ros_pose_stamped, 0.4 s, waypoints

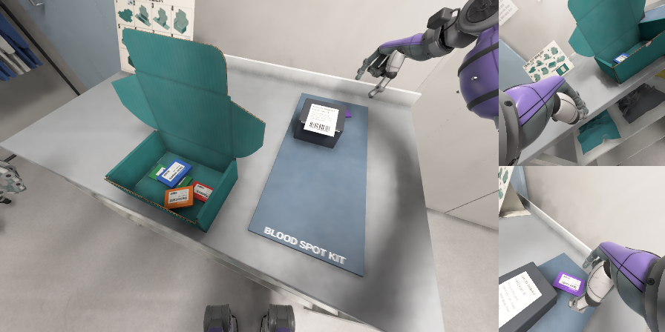R 652 -320 957, -3 31 -95, 100 7 -1, 47, tips 15 5 123, 15 89 124, 6 44 74, -10 40 66. L 349 467 914, 16 -8 -98, -88 44 -18, 0, tips 14 -46 123, 21 -51 124, 5 -47 123, -10 -43 56. Base. Head 0 54. Camera 179 0 1230, 58 0 -81, 0 -100 0
right_pose: {position: {x: 0.6525, y: -0.3199, z: 0.9571}, orientation: {x: -0.675, y: -0.720, z: -0.107, w: 0.119}}
right_gripper: {position: 0.0468}
right_thumb: {thumb_x: 0.0150, thumb_y: 0.0046, thumb_z: 0.1231}
right_index: {index_x: 0.0147, index_y: 0.0887, index_z: 0.1235}
right_middle: {middle_x: 0.0064, middle_y: 0.0440, middle_z: 0.0745}
right_ring: {ring_x: -0.0102, ring_y: 0.0402, ring_z: 0.0661}
left_pose: {position: {x: 0.3493, y: 0.4667, z: 0.9142}, orientation: {x: -0.522, y: 0.848, z: -0.074, w: 0.048}}
left_gripper: {position: 0.0000}
left_thumb: {thumb_x: 0.0145, thumb_y: -0.0461, thumb_z: 0.1232}
left_index: {index_x: 0.0212, index_y: -0.0513, index_z: 0.1240}
left_middle: {middle_x: 0.0054, middle_y: -0.0466, middle_z: 0.1229}
left_ring: {ring_x: -0.0104, ring_y: -0.0430, ring_z: 0.0557}
base: {forward: 0.0000, left: 0.0000, turn_left: 0.000}
head: {pan: 0.001, tilt: 0.951}

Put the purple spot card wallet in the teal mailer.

right_pose: {position: {x: 0.6931, y: -0.3184, z: 0.8992}, orientation: {x: -0.681, y: -0.715, z: -0.111, w: 0.112}}
right_gripper: {position: 0.0474}
right_thumb: {thumb_x: 0.0158, thumb_y: 0.0043, thumb_z: 0.1232}
right_index: {index_x: 0.0148, index_y: 0.0896, index_z: 0.1244}
right_middle: {middle_x: 0.0064, middle_y: 0.0440, middle_z: 0.0746}
right_ring: {ring_x: -0.0102, ring_y: 0.0407, ring_z: 0.0659}
left_pose: {position: {x: 0.3493, y: 0.4667, z: 0.9140}, orientation: {x: -0.522, y: 0.848, z: -0.075, w: 0.048}}
left_thumb: {thumb_x: 0.0211, thumb_y: -0.0823, thumb_z: 0.1005}
left_index: {index_x: 0.0191, index_y: -0.0347, index_z: 0.1159}
left_middle: {middle_x: 0.0044, middle_y: -0.0318, middle_z: 0.1130}
left_ring: {ring_x: -0.0104, ring_y: -0.0425, ring_z: 0.0560}
base: {forward: -0.0001, left: 0.0002, turn_left: 0.000}
head: {pan: 0.003, tilt: 0.950}
